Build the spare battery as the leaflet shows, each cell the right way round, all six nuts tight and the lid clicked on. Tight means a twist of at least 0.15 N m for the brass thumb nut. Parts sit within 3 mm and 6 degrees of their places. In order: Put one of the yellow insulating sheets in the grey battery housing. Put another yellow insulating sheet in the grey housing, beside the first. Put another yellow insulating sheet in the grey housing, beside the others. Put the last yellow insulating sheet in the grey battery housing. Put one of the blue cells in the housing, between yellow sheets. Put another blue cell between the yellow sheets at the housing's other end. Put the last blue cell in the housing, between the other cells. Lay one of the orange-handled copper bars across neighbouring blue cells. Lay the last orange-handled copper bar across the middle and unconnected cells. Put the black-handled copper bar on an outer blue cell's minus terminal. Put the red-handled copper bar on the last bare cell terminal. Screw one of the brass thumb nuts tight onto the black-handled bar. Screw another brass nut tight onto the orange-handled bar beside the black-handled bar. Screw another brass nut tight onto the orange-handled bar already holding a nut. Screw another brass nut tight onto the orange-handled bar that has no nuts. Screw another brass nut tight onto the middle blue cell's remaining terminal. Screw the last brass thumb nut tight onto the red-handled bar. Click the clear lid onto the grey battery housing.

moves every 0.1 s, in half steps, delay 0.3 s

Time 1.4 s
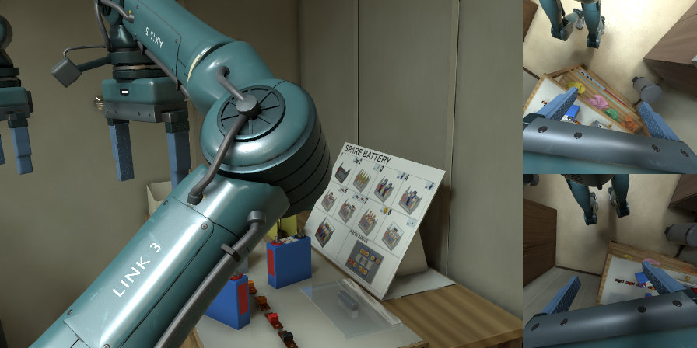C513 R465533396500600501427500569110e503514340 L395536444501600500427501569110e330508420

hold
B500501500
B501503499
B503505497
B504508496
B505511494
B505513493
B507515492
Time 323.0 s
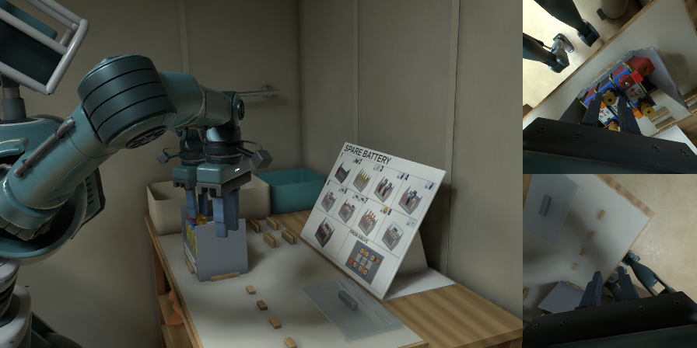C513 R484571454499600500457500410028e466507382 L458589533501600502536498593028e412529593

L500500500500390500500
L501498499500392500500
L500500500500392500500e499488499
L500502500500392500500
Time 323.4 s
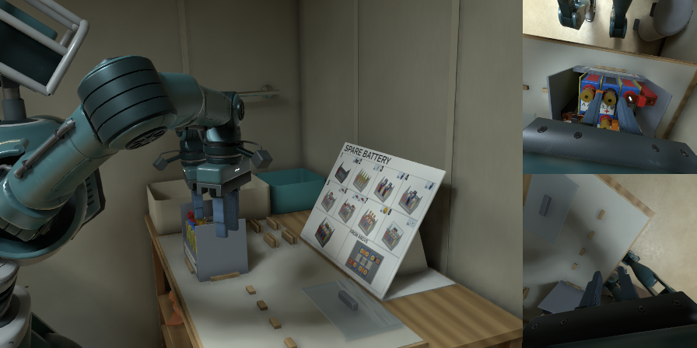C513 R484571454499600500457500410028e465507382 L458589533501600502465498594028e412527592

L500502500500392500500e499484496
L500502500500390500500
L500500497500398500500
L500500500500438500500
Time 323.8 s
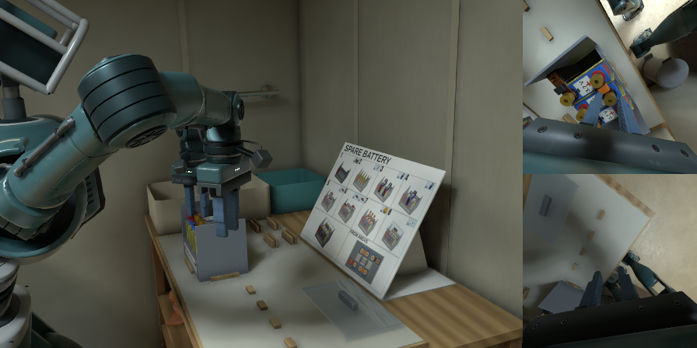C513 R484571454499600500457500410028e466507382 L458589533500600502404500528028e412524591

L500500500500478500500
hold
L500500500500500500472
hold
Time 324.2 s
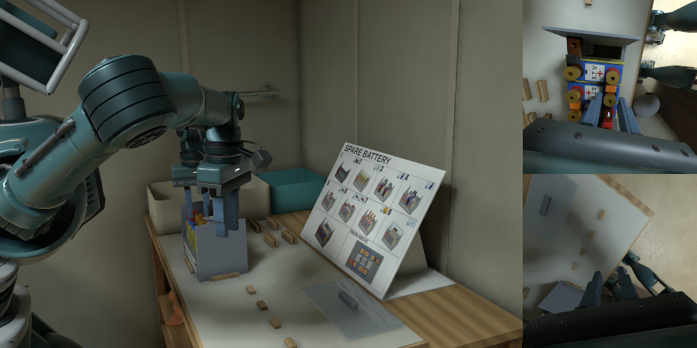C513 R484571454499600500457500410028e466507382 L458589533500600502402500479028e412522591

hold
hold
hold
hold
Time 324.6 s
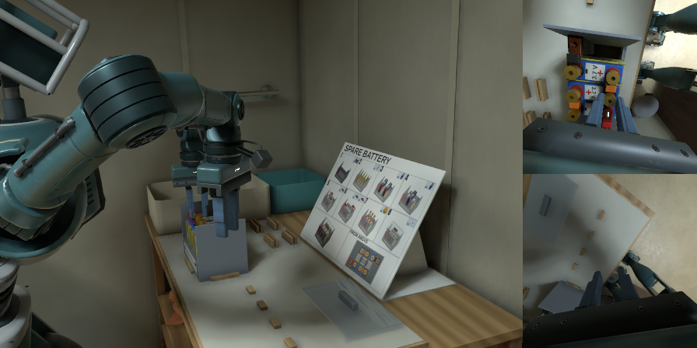C513 R484571454499600500457500410028e466507382 L458589533500600502402500479020e412522591

L500500500500544500500
L500500500499588499500e499504501
L500500500499604499500
L501500501500604500500
L501500501500604500500
L501500501500602500500e501508501
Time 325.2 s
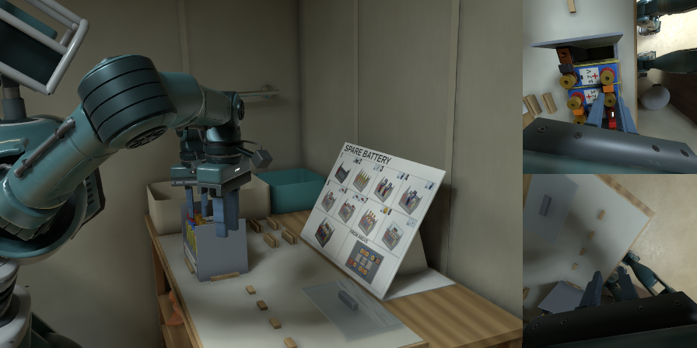C513 R484571454499600500457500410028e466507382 L458589533500600502402500522020e412524591

L501500501500602500500
L503500500499604499500
L503500500499604499500
L503500500499604499500e500508503
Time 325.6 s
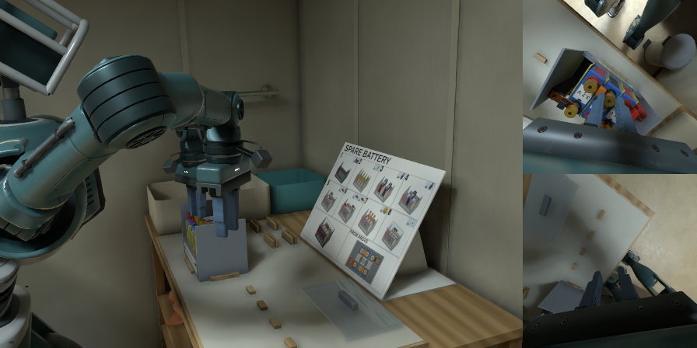C513 R484571454499600500457500410028e465507382 L458589533500600502447498585020e412526592

L503500500500604500500
L503500500500604500500
L503500500499604499500e500506500
L501500499499604499500
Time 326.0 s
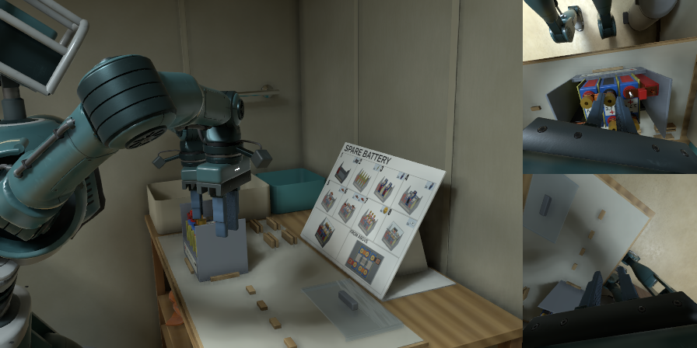C513 R484571454499600500457500410028e466507382 L458589533500600502514498599020e412528593

L501500499499604499500
L501500499499604501500
L501500499499604501500e501506501
L501500499499604501500
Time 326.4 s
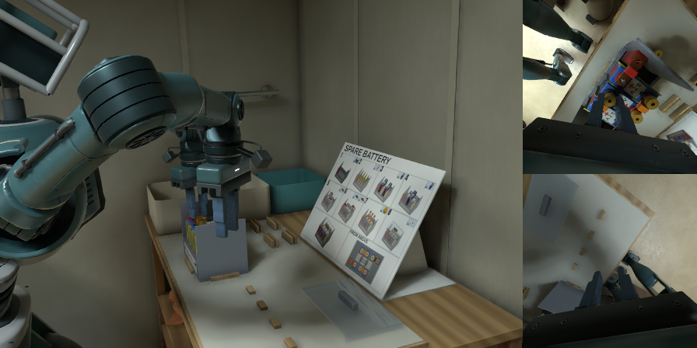C513 R484571454499600500457500410028e465507382 L458590534500600502586498552020e412531593

L500500500499604501500
L500500500500604500500e501504499
L499500499500604500500
L499500499500604500500
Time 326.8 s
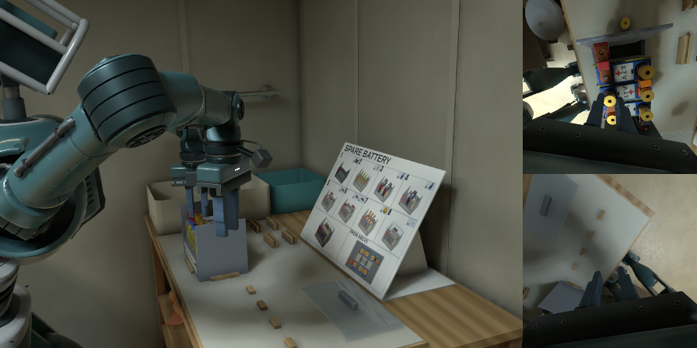C513 R484571454499600500457500410028e466507382 L458590534500600502597500475020e412533593

L497500500499604501500
L499500501499606501500e500504500
L500500503500604500500
L499500501500598500500
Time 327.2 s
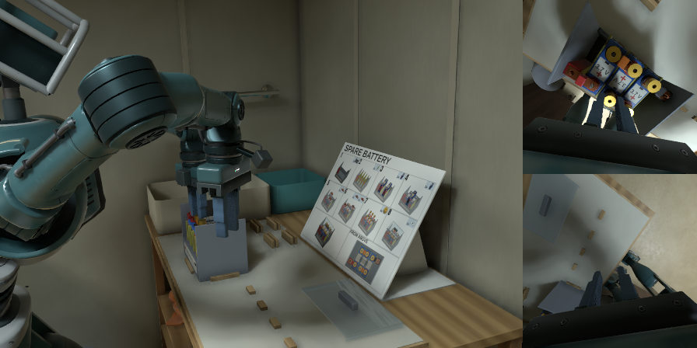C513 R484571454499600500457500410028e466507382 L458590533501600502559501419020e413534593

L499500501501562501500
L500500503500524500500
L500502503500506500500
hold
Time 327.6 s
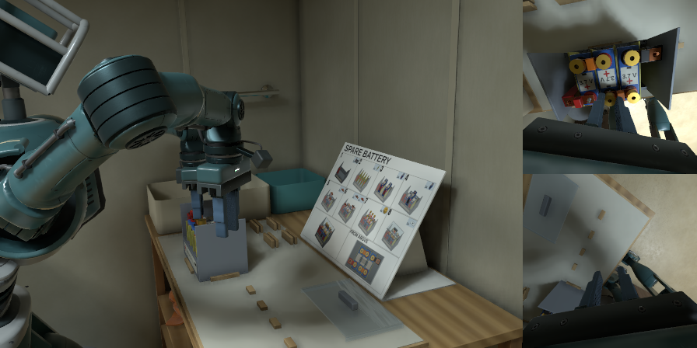C513 R484571454499600500457500410028e466507382 L458589533500600502481502402020e413536594

L500500503500502500514
L500500503500502500508
hold
hold
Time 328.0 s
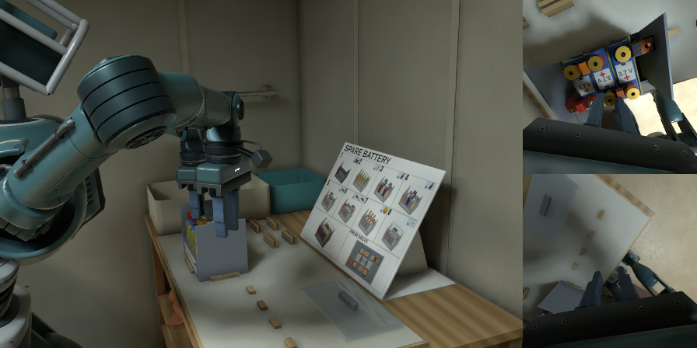C513 R484571454499600500457500410028e466507382 L458590533500600501476501403021e413536594

hold
hold
L500484503500492500500
L501468510499480499508
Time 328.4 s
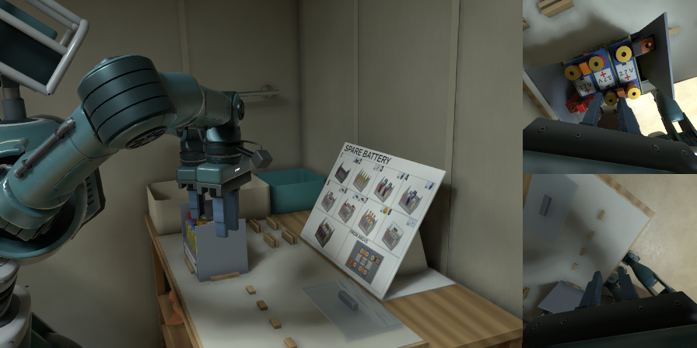C513 R484571454499600500457500410028e466507382 L458590534500600501476501403028e412536594

L502470531496450499500e470482515
L502478551492418500500e450486526
L505480559489404503500
L505482559487402504500
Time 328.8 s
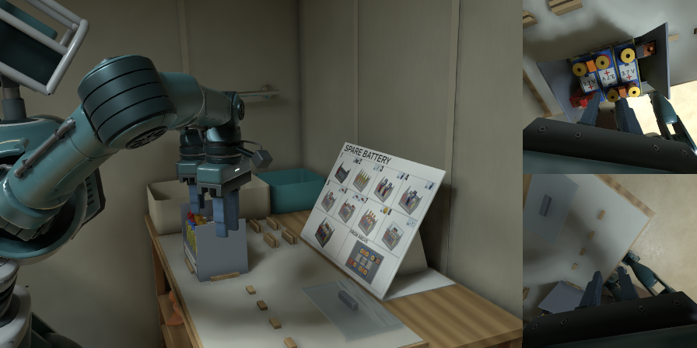C513 R484571454499600500457500410028e466507382 L458585537501600500495500400036e409534595

L505482559489402506500
L503484561487402507500
L503490561487402510500e456502515
L503502561487402513500e459500512
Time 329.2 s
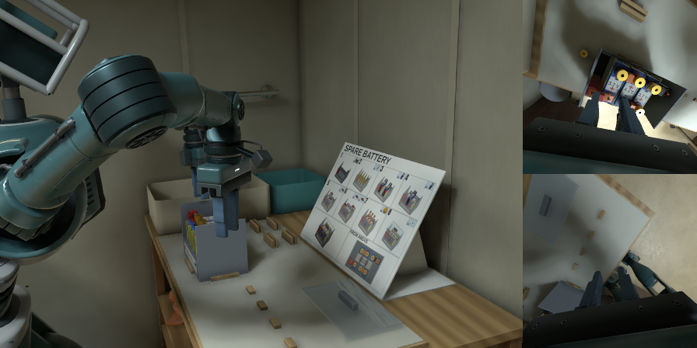C513 R484571454499600500457500410028e466507382 L459580550502600491564492424036e398534601

L505524559487404513500e463510511
L504550555487410513500e466522511
L501578541490432513500e477528508
L500596525494460508500e490528504
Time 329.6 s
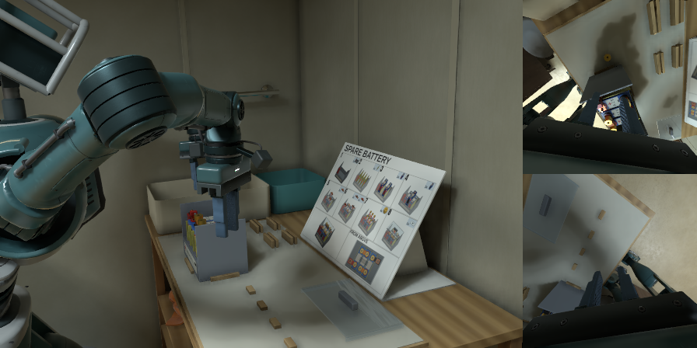C513 R484571454499600500457500410028e465507382 L460581563505598483599493489036e388535604

L500604511497482503500
L500598503500494500500
L499574501
L500546500
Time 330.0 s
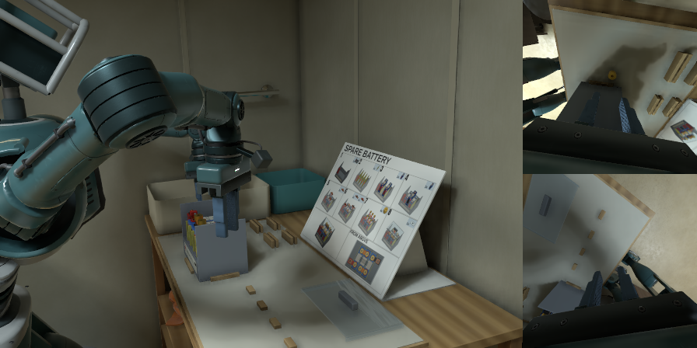C513 R484571454499600500457500410028e466507382 L460601570506598479597500525036e385542605

L500524500
L500510500
hold
hold
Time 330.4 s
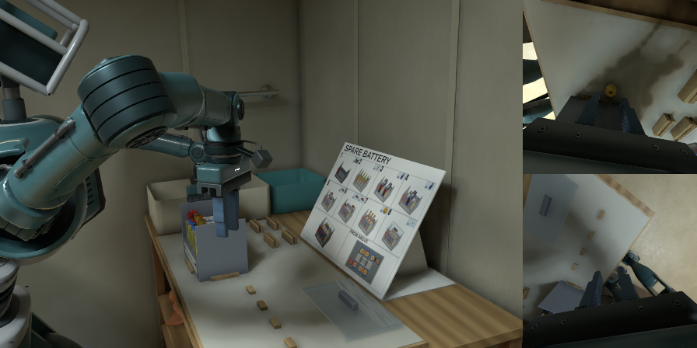C513 R484571454499600500457500410028e465507382 L460613570506598479597500526036e386546605

L500500500
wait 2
L499510499
L499520499
L500522500
L500520500
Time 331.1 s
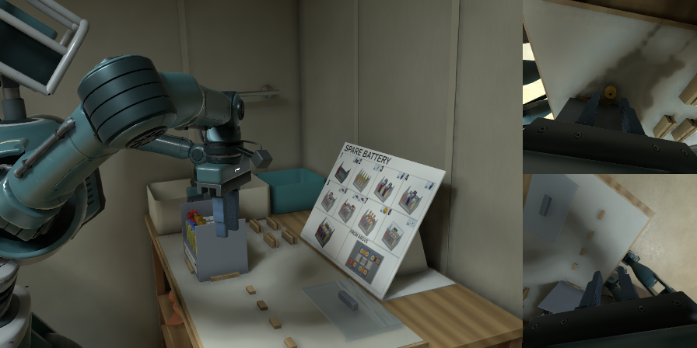C513 R484571454499600500457500410028e466507382 L460614570506598479597499526036e386546605

L501512499
L501504499
hold
L500500500500500500464
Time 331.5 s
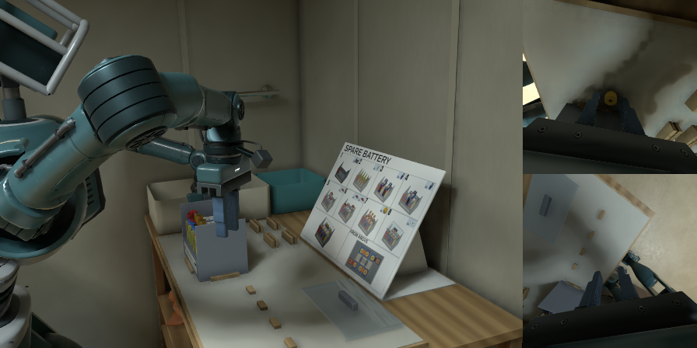C513 R484571454499600500457500410028e466507382 L460618570506598479597500525036e387548605

hold
hold
hold
hold
hold
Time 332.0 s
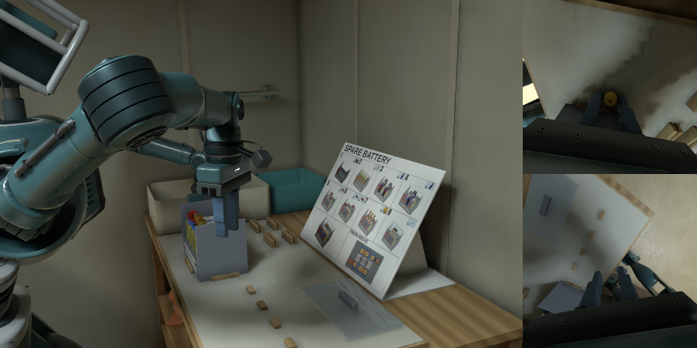C513 R484571454499600500457500410028e466507382 L461618570506598479597500525022e387548605

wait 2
L500484500
L500464500
L500436500
L500414500e490468501
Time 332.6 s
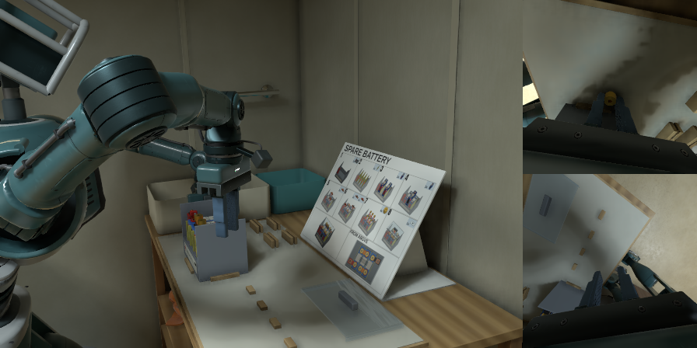C513 R484571454499600500457500410028e466507382 L461617570506598479597500525020e387548605

L501402501e494462500
L501400499500496503500
L500400492501480507500
L499404487503460509500
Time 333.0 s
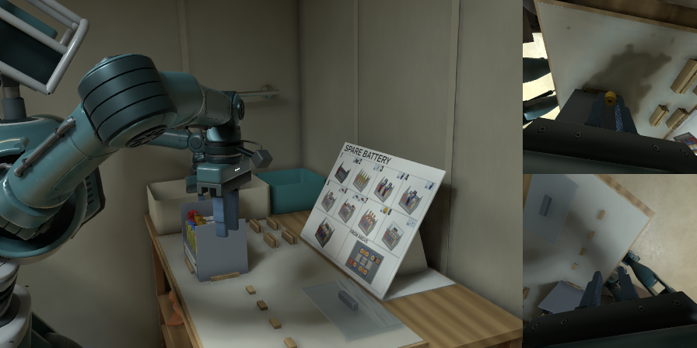C513 R484571454499600500457500410028e466507382 L461600570506598480597499526020e385541605

L497422480505438514500
L495444474507420518500e521462490
L495466472508410517500e519464490
L495482472510406516500e519472490
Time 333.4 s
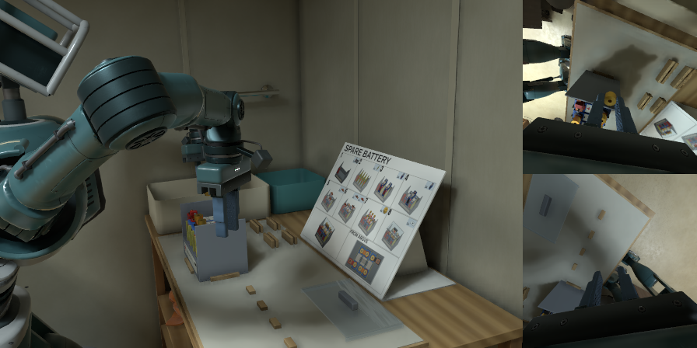C513 R484571454499600500457500410028e465507382 L460579567505599484585504553020e387535604

L495496472510406513500e523480489
L495504472510408513500e523480489
L493508473511408509500e524480488
L493512473511406506500e526484486
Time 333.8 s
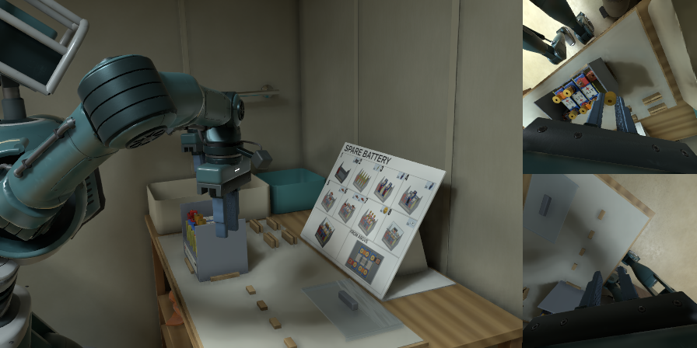C513 R484571454499600500457500410028e466507382 L459574561503600494530505595020e392528602

L495512472511406503500e526484486
L495512472513406502500e528482483
L493512473513406499500e529478481
L493512473514408497500e527476479
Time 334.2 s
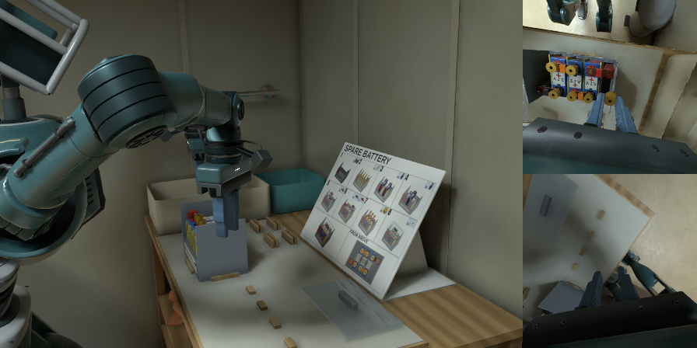C513 R484571454499600500457500410028e466507382 L457577555500600504460496591020e397524599

L495512472514408495500
L495512472517408492500
L495512472517406489500
L493512473516412487500e530474471
